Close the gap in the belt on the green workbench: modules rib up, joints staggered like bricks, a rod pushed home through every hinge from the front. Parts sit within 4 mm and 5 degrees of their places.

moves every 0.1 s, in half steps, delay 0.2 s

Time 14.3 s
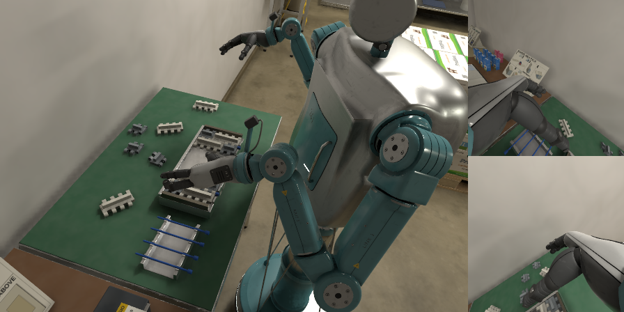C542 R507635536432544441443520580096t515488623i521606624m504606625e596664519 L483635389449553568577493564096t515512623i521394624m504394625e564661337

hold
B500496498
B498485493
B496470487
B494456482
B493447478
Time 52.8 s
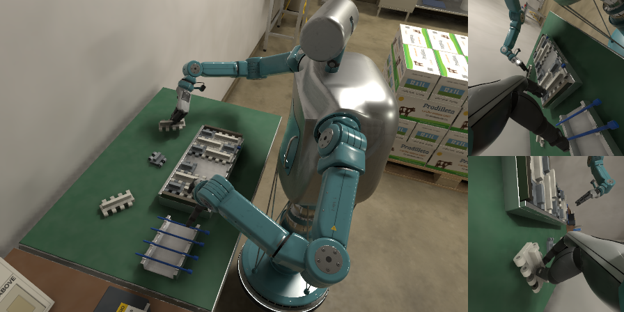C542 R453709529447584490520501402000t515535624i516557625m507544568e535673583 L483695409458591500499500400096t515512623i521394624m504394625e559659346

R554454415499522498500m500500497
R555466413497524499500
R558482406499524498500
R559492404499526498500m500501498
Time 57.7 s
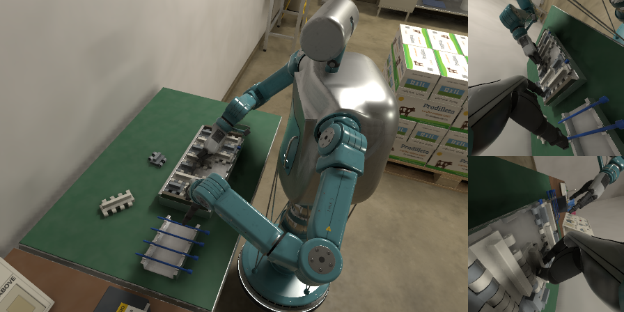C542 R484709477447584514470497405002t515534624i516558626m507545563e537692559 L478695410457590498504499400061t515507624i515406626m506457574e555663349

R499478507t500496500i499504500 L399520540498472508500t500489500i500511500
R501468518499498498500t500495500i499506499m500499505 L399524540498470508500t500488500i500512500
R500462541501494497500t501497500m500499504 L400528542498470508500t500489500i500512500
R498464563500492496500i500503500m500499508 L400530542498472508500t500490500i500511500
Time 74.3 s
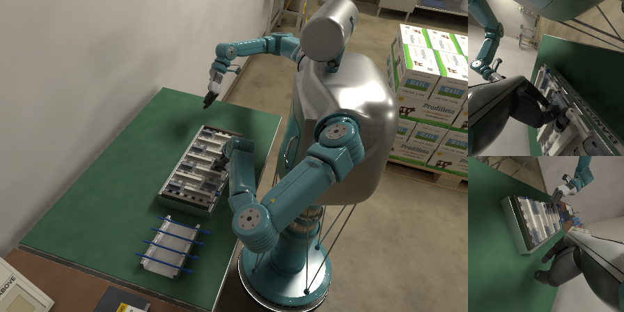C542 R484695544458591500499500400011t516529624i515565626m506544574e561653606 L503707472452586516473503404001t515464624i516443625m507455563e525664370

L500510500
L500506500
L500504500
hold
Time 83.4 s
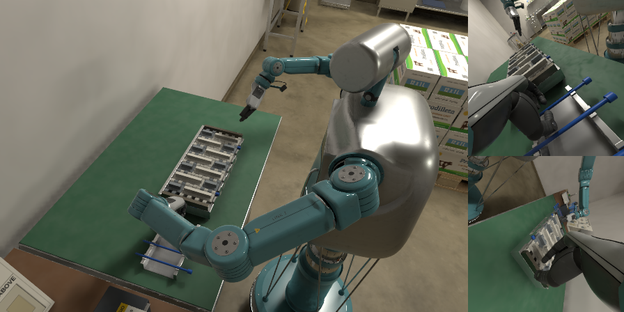C542 R523695526460591512471500404011t516529624i515565626m506544574e614653564 L473720411513599495471500404007t517469606i518437608m506457574e510656348

Li501505500
Lt500504500i501505500
Lt500504500i500505500
Lt500500499i500501499
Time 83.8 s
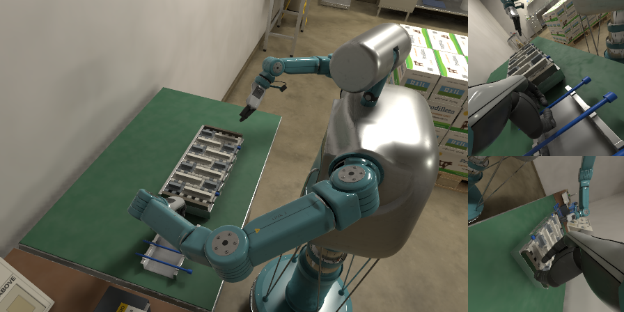C542 R523695526460591512471500404011t516529624i515565626m506544574e614653564 L473720411513599495471500404000t517465606i519444608m506457574e510656348

Lt500495499i500502498m500500498
Lt500499500i500502499m500499500
Lt500496501
Lt500499500i500501500m500500501
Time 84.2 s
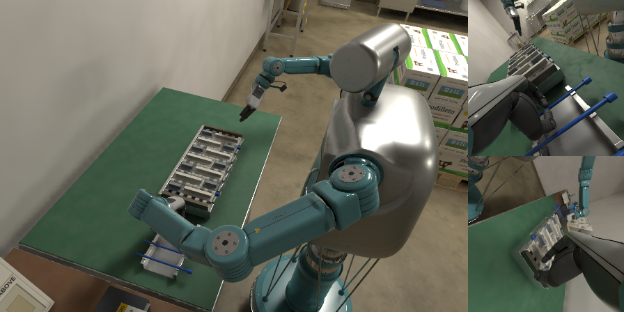C542 R523695526460591512471500404011t516529624i515565626m506544574e614653564 L473720411513599495471500404000t517466606i519447607m506457574e510656348

L500500500t501497499i501502499m500500498
Lt501498498m500500497
L500498500t501496498i501504498m500500497
L500494500m500500497
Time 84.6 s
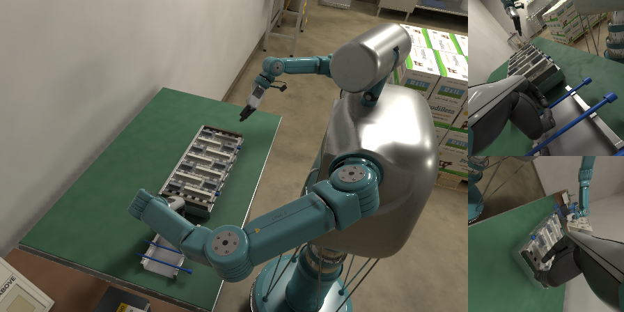C542 R523695526460591512471500404011t516529624i515565626m506544574e614653564 L473720411513599495471500404000t517464606i519447608m506456574e510656348

L503486501t500497499m500500497
L506476503t500496498i500504498m500500497
L514462508t500495498m500500497
L524448514i500505497m500500497
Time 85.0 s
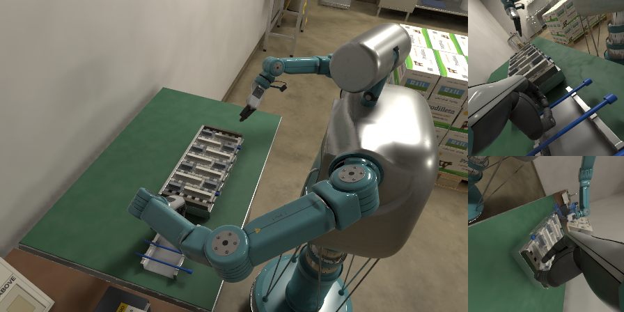C542 R523695526460591512471500404011t516529624i515565626m506544574e614653564 L474719411513599495471500404000t518464606i520448607m506456570e510656347

L539442524502498499500
L552446533t500494497i501507496m500500497e504474477
L564456538499498498500
L572470543499498498500
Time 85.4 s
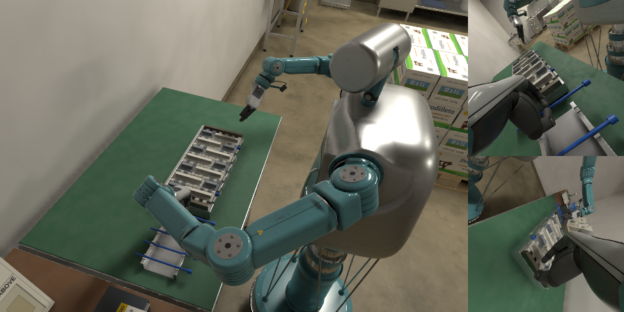C542 R523695526460591512471500404011t516529624i515565626m506544574e614653564 L479709414513599496471500404000t518463606i519448608m506456566e511652343

L578484546m500499498
L582496549501498497500
L583504550
L583510550501498497500
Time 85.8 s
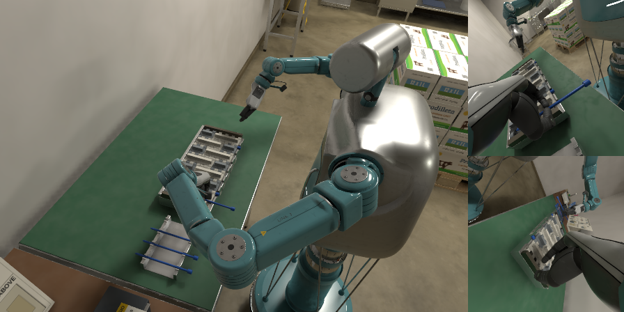C542 R523695526460591512471500404011t516529624i515565626m506544574e614653564 L494702423514599495473499404000t518463606i519448608m506456564e511649341

L582514549502498499500e492506518
L581518547502498499500
L575524545502498499500
L567534543
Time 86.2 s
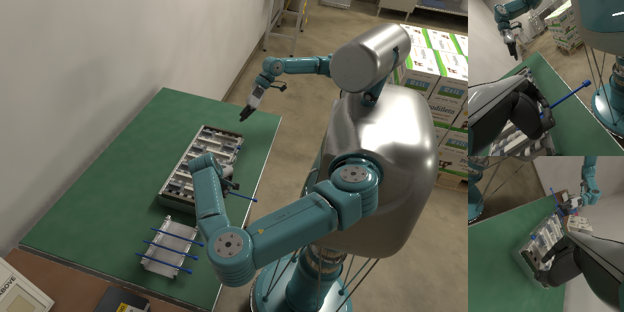C542 R523695526460591512471500404011t516529624i515565626m506544574e614653565 L511704433515599495474499403000t518463606i519448608m506455563e510651343

L552540535500498500500
L531542526
L511536519
L494524515
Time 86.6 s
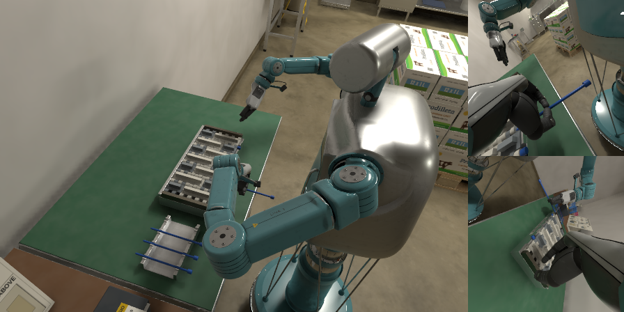C542 R523695526460591512471500404011t516529624i515565626m506544574e614653565 L525711442515599496476500403000t518463606i519448608m506455563e508655350

L487512509
L487504505
L490502503
hold
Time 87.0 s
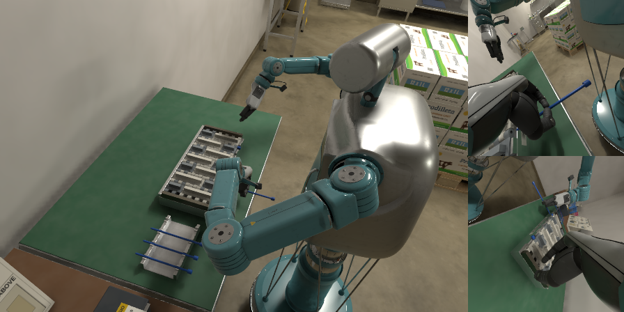C542 R523695526460591512471500404011t516529624i515565626m506544574e614653565 L526716445515599496476500403000t518463606i519448608m506455563e508659354

hold
hold
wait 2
L497500499499502494500
L497500502497506490500
